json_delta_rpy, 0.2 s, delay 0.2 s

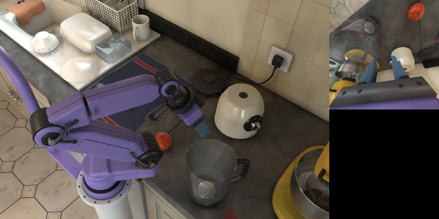R 242 -161 257, 37 -21 -91, 31 95 -9, 42. Camera -216 -473 971, 47 45 -76, 68 -74 -2

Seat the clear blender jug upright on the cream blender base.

{"arm": {"position": {"x": -1.2, "y": -2.1, "z": -4.8}}}
